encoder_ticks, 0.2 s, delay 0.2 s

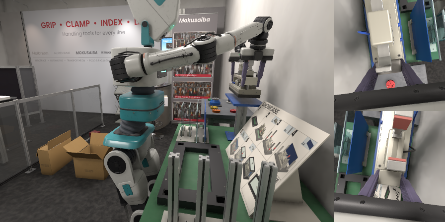R joints 102 -6 -66 35 -90 103 -47, 572 44 1134, -2 25 -97, 100 3 -1, 54. L joints 103 42 -78 56 -79 109 -68, 562 319 1133, 0 -25 -97, -100 -3 1, 60. Torso joints 382. Base. Camera 364 -892 1223, -21 95 -25, 98 21 0
3204,1979,1297,2444,1020,3218,1511,54,3225,2522,1165,2684,1152,3286,1272,60,382,0,0,2048

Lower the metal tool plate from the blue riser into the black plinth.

3204,2001,1299,2497,1020,3221,1552,44,3234,2530,1171,2703,1160,3296,1283,50,383,-9,0,2041
